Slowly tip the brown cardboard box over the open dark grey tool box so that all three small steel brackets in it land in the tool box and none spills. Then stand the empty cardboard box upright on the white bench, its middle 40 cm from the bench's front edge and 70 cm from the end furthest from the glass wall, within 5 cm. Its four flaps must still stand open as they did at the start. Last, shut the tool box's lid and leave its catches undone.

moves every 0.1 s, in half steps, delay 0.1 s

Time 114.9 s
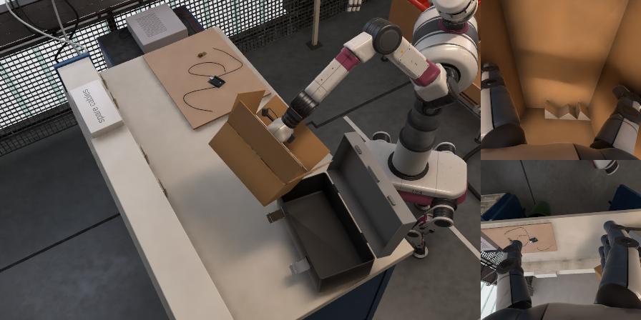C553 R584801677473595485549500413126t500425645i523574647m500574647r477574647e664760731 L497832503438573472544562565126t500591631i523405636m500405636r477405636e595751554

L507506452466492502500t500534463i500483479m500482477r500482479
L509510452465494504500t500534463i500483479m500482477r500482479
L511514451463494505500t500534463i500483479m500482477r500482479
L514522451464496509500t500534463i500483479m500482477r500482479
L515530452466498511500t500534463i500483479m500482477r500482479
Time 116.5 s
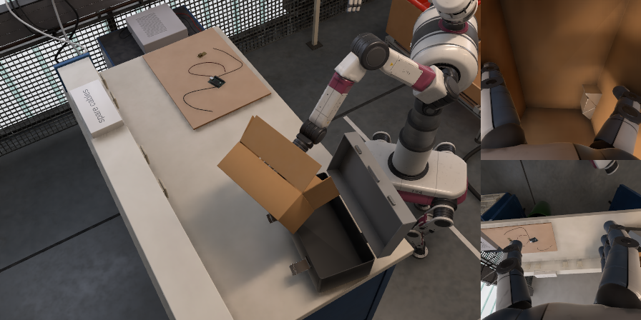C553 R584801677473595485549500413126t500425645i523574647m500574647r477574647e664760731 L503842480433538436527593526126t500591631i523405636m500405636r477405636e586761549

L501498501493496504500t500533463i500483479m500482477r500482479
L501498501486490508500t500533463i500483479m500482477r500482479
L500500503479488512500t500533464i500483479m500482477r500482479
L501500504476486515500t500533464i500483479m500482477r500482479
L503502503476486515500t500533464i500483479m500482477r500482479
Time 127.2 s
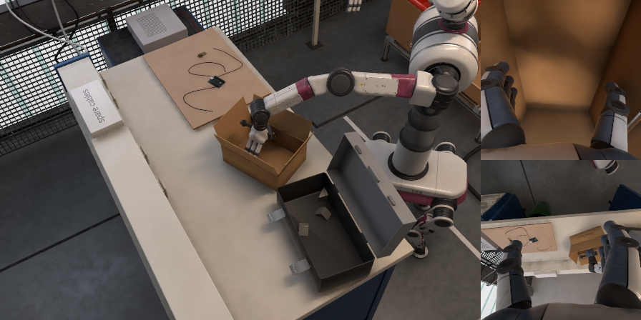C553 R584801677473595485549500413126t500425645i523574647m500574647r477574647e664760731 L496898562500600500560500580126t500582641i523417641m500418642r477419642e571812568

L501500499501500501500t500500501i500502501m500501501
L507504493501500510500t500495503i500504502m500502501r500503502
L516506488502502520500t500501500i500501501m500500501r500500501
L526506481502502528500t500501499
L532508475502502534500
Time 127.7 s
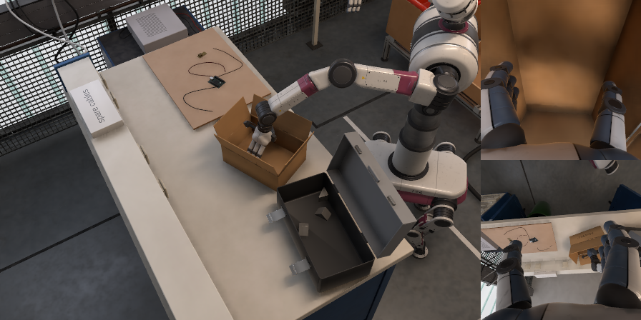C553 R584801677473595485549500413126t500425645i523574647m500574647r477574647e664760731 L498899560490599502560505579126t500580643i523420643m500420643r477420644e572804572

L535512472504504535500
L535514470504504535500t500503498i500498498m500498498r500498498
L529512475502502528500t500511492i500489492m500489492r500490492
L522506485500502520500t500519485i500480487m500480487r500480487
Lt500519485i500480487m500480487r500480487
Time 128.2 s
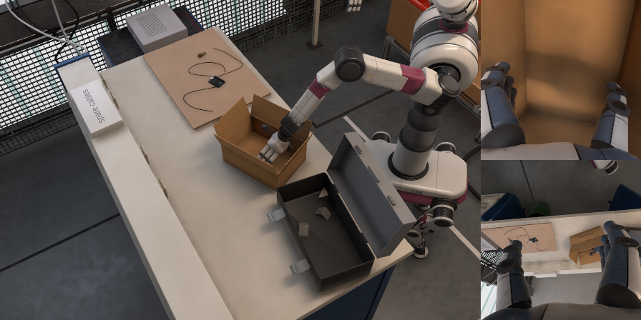C553 R584801677473595485549500413126t500425645i523574647m500574647r477574647e664760731 L506902554461592504559521578126t500586639i523415640m500415640r477415640e574784561

L497500497500500503500r500486490
L486500500t500509492r500492493
L476500495t500511490m500493494r500490492
L461498494t500513488i500495496m500492493r500489491
L444498493t500515486i500495495m500491492r500488490
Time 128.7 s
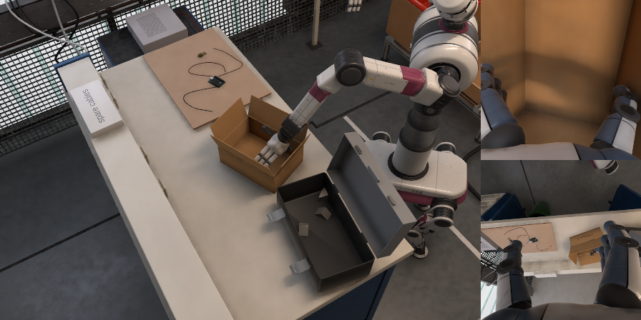C553 R584801677473595485549500413126t500425645i523574647m500574647r477574647e664760731 L503902553459591504558523578126t500593632i523401631m500403633r477405634e574784556

L432498493t500516485i500494495m500490491r500486488
L428498491t500518483i500493494m500489490r500485487
L428500489t500519482i500492493m500488489r500483485
L429500490t500520480i500491492m500486488r500482483
L434500492t500521478i500490491m500485487r500480481
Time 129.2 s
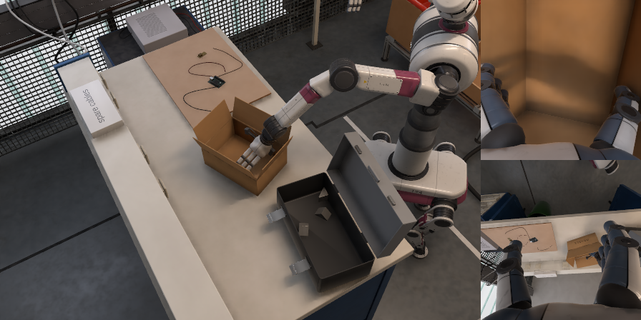C553 R584801677473595485549500413126t500425645i523574647m500574647r477574647e664760731 L485902550460591504559522578126t500594632i523402632m500404633r477406636e571799563

L439502492t500522476i500490491m500485486r500480480
L456502495t500524475i500489490m500484484r500478477
L473502495t500510493i500499498m500492492r500488488
L486502497t500496505i500510506m500506501r500503499
L493500496t500493506i500512507m500507502r500505501
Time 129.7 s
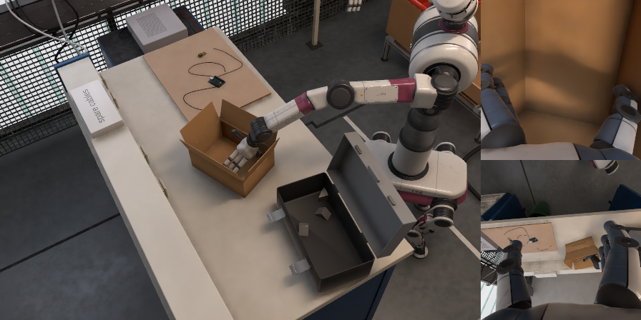C553 R584801677473595485549500413126t500425645i523574647m500574647r477574647e664760731 L473902549459591504558523578126t500593633i523401631m500403634r477405636e569817558

Lt500489508i500513508m500508503r500506501
Lt500491506i500510507m500506503r500506503
Lt500493504i500505503m500507504r500508505
Li500504503m500506504r500506504
Li500504503m500505504r500506504
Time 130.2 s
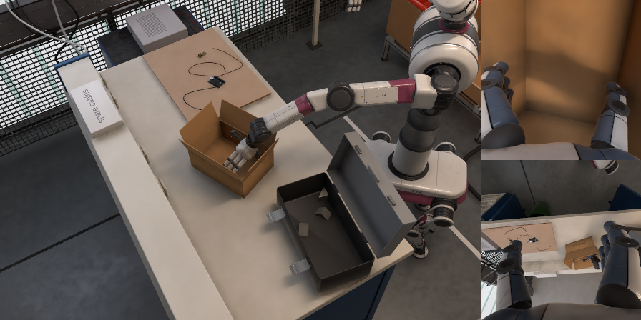C553 R584801677473595485549500413126t500425645i523574647m500574647r477574647e664760731 L473902548459591504558523578126t500583640i523416641m500414639r477415640e569818557

Lm500504503r500504503
Lt500497502i500502501m500502501r500502502
L500496500t500500501i500504503m500505503r500503502
L503476500t500492504i500512504m500512504r500511504
L504450499t500489503i500513503m500512504r500515503
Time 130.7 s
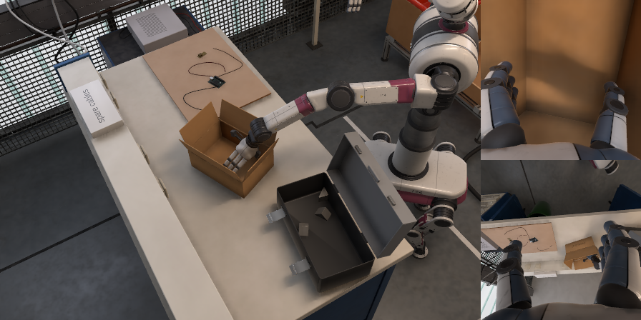C553 R584801677473595485549500413126t500425645i523574647m500574647r477574647e664760731 L473901548459591504558523578126t500581642i523420644m500420643r477420643e569818557

L509412492t500488503i500513502m500511503e505414520
L517388481501500499500t500493501i500512500m500511501r500511501e512396519
L529380469504498493500t500499500i500512500m500513500r500513500e518392502
L541384456507492487500t500499500i500512500m500512500r500513500e520402486
L552392447512480483500t500492500i500512500m500511500r500512500
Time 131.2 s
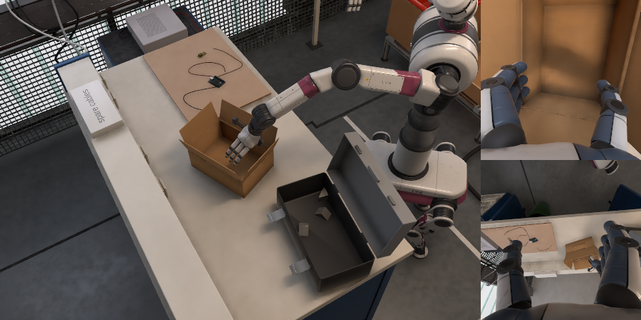C553 R584801677473595485549500413126t500425645i523574647m500574647r477574647e664760731 L478876544461592506558520579113t500570645i523441647m500440647r477441647e571795560

L561400442513466482500t500489500i500512500m500512500r500512500
L568406441515460480500t500489500i500512500m500512500r500513500
L576412438516460482500t500489499i500512500m500512500r500512500
L582416438517460483500t500490499i500512500m500512500r500512500
L588420438517460483500t500489499i500512500m500512500r500512500e541432488
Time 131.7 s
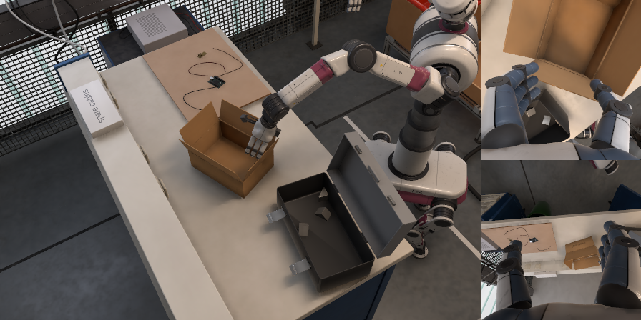C553 R584801677473595485549500413126t500425645i523574647m500574647r477574647e664761731 L495850528472595509532501595083t500557645i523459647m500457647r477459646e579772556

L592426440517460486500t500489500i500512500m500512500r500512500e544436488
L593430441519460488500t500488500i500512500m500512500r500512500e548436484
L597434443520462489500t500488500i500505500m500511500r500505500e553438480
L602438441520462492500t500489500i500505500m500505500r500505500e557440479
L607444444521462493500t500488500m500504500e560444479
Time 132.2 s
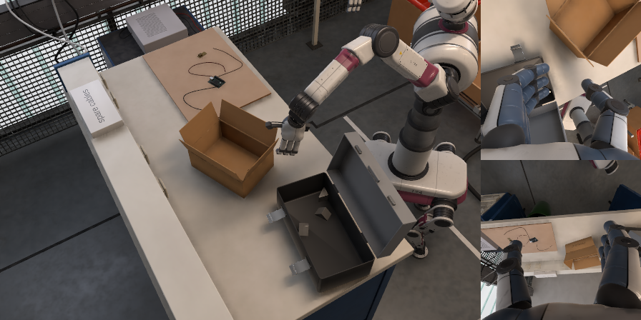C553 R584801677473595485549500413126t500425645i523574647m500574647r477574647e664760731 L521831514476596516496482598051t500542645i523473647m500473647r477473647e592754552

L607446447520462495500t500488500
L611450449520462495500t500488500
L616454450521462496500t500496499i500503499m500504499r500503499
L617460451523460500500t500488497i500507498m500507498r500508498e561464489
L621466453523460500500t500498500i500501500m500501500r500501500e534482509
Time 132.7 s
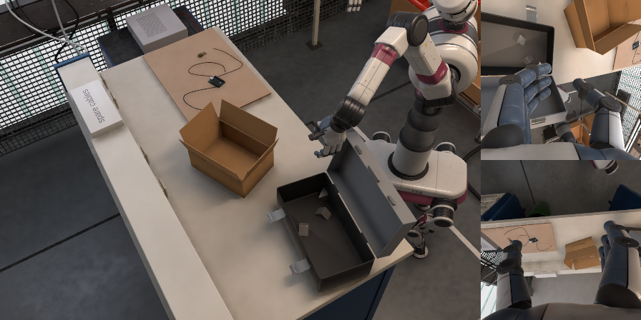C553 R584801677473595485549500413126t500425645i523574647m500574647r477574647e664760731 L550818500470592525463464586034t500529645i523477646m500477646r477477646e611739547

L623474457524460502500t500491498i500503499m500503499r500502499e517492514
L622480460524460505500t500501501i500496501m500496501r500496501e501500510
L625488460524458508500i500497501e496502498
L628496463522456509500e496502482
L629510467524454513500e498502460
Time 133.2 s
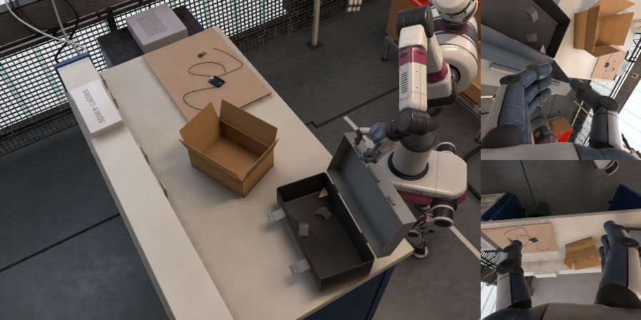C553 R584801677473595485549500413126t500425645i523574647m500574647r477574647e664761731 L583812490453583530438445557030t500525644i523477646m500477646r477477646e616736548

L627526470524454516500e501506438
L618548473525454520500e500514411
L608570474524452525500e508522384
L584594475521452527500e511540359
L560612476518456527500e509568342
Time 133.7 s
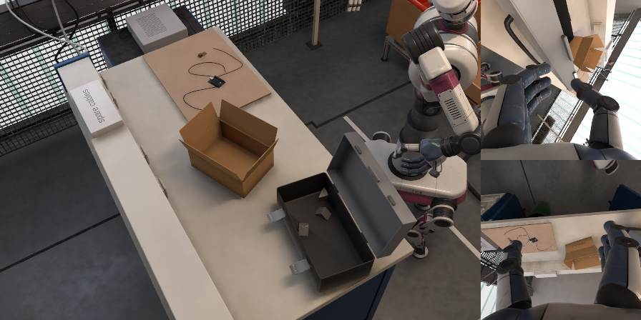C553 R584801677473595484549500413126t500425645i523574647m500574647r477574647e664760731 L613823483426565520437424514031t500525645i523476647m500476646r477476646e618738528

L529622475516462526500e503594342
L502620476512468524500e507606360
L486602480507476519500e508594398
L479580484503482514500e500580431
L478558485501488510500e497558456
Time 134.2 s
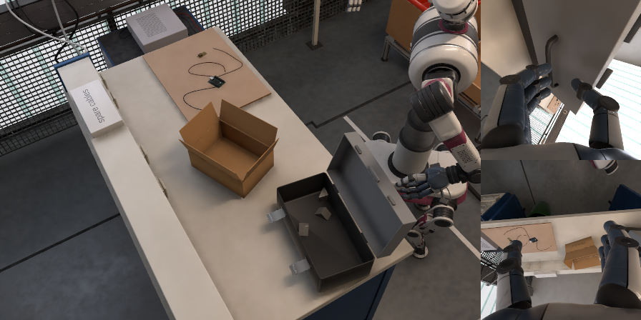C553 R584801677473595485549500413126t500425645i523574647m500574647r477574647e664760731 L616852477411545503455411489032t500525645i523476647m500476646r477476646e621761491

L482540487501492507500e495542472
L490522493e493524487
hold
hold
hold
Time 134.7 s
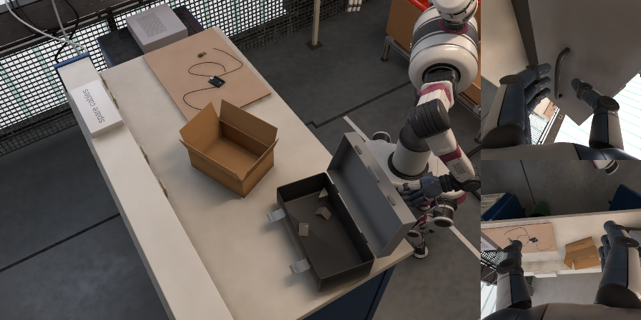C553 R584801677473595485549500413126t500425645i523574647m500574647r477574647e664760731 L613860475408540499460409486032t500525645i523476647m500476646r477476646e621771484

L486510500
L475520499
L470520501e487508501
L472516499t500497500i500504500m500504500r500504500e477512505
L477512500t500489500i500512500m500512500r500511500e483510505
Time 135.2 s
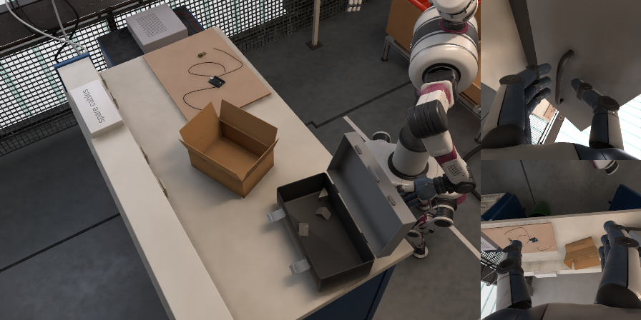C553 R584801677473595485549500413126t500425645i523574647m500574647r477574647e664760731 L608863475408540499460409486031t500525645i523476647m500476647r477476646e620772484

L482510501r500511500
L489504500t500498500i500502500m500501500r500501500
Lt500491497i500505498m500505498r500505498
Lt500498500i500501500m500501500r500501500
Lt500491497i500507498m500506498r500506499
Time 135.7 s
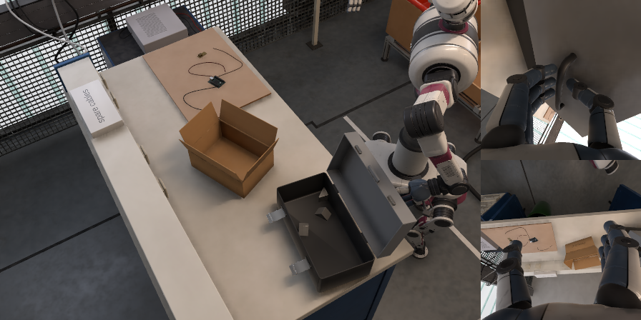C553 R584801677473595485549500413126t500425645i523574647m500574647r477574647e664760731 L604865475409540498460409486013t500516644i523486646m500485646r477485646e617773485

L500500500t500485494i500509497m500510497r500509497
Lt500481490i500512495m500513495r500512495
L497498500t500486493i500507497m500510496r500510496
L493490498503498494500t500487494i500506498m500510497r500510497
L483480494505498487500
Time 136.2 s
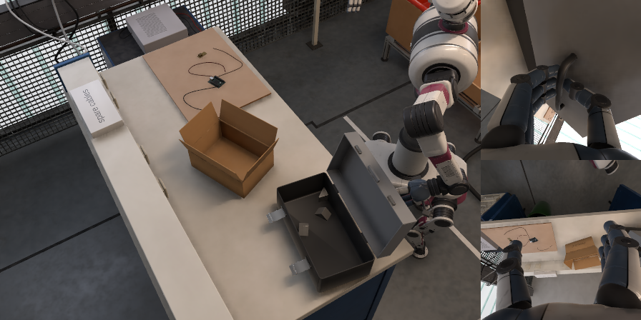C553 R584801677473595485549500413126t500425645i523574647m500574647r477574647e664760731 L604864475409541499460410486006t500511642i523492645m500488646r477486646e617773485

L468466489506498480500t500488495
L455458485508498473500i500505498
L444458482509496469500t500489495
L435462479509496469500t500489495i500504499m500508497r500508498
L431470477509496466500t500490496i500503499m500507498r500507498
